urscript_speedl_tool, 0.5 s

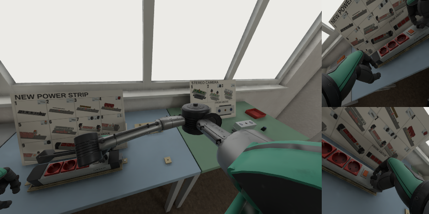R -199 437 256, -1 100 0, -28 0 96, 6, tips 15 32 124, 16 62 126, 7 44 66, -10 42 59, -22 41 53. L -381 405 110, 0 100 0, 30 0 -95, 6, tips 15 -31 125, 16 -62 126, 6 -43 74, -10 -40 66, -21 -39 60. Base. Camera 507, 5 55 83, 100 -9 0

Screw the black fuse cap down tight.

speedl(in_tool([0.000, 0.000, 0.000, 0.00, 0.00, 0.00]), a=5) # right
rq_move(249) # right
set_thumb([-0.030, 0.006, 0.001]) # right
set_index([0.027, -0.006, 0.001]) # right
set_middle([0.000, 0.000, 0.009]) # right
set_ring([0.000, -0.002, 0.007]) # right
set_little([0.001, -0.001, 0.004]) # right
speedl(in_tool([0.000, 0.000, 0.000, 0.00, 0.00, 0.00]), a=5) # left
rq_move(239) # left
set_thumb([0.000, 0.000, 0.000]) # left
set_index([0.000, 0.000, 0.000]) # left
set_middle([0.000, 0.000, 0.000]) # left
set_ring([0.000, 0.000, 0.000]) # left
set_little([0.000, 0.000, 0.000]) # left
set_base([0.000, 0.000, 0.000])
